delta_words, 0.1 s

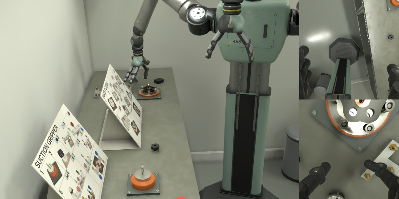R -93 753 2000, 3 100 -4, -72 -1 -70, 57, tips 0 -41 145, 23 99 132, 0 33 146, -23 103 129. L 266 375 1187, 0 100 0, -95 0 30, 126, tips 0 76 145, 23 -74 147, 0 -74 147, -23 -74 147. Base. Camera 826, -2 41 91, 100 5 0

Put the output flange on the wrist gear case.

R left 26 away 53 tipaway 1 cw 7 close 11t500508500i500504497m500495500r500500500 L right 0 B500500500
